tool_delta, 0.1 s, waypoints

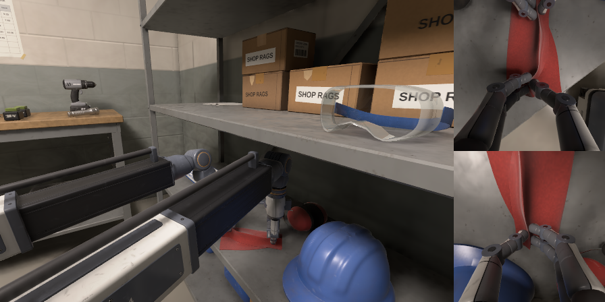R 142 442 607, 0 100 2, 16 -2 99, 0, tips 0 -10 147, 12 7 147, -12 8 148. L 3 422 639, 37 93 3, -19 11 -97, 0, tips 0 8 147, 12 -4 148, -12 -6 148. Camera 1018, 0 26 97, 100 1 0

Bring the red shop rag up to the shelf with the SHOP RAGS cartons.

R500500500500500501505t500496497i500506499m500505498 L500500500500500500501t500485493i500513494m500512495
